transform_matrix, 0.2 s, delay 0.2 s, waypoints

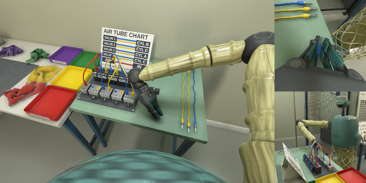R 483 -98 855, -49 -49 -72, -71 71 0, 12. Camera 128 1 1447, 65 1 -76, 2 -100 0
matrix: -0.507 -0.706 -0.494 0.483 -0.508 0.708 -0.491 -0.098 0.696 0.002 -0.718 0.855; gripper: 0.012

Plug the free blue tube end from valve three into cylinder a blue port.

matrix: -0.508 -0.707 -0.493 0.497 -0.508 0.708 -0.491 -0.084 0.696 0.001 -0.718 0.917; gripper: 0.000
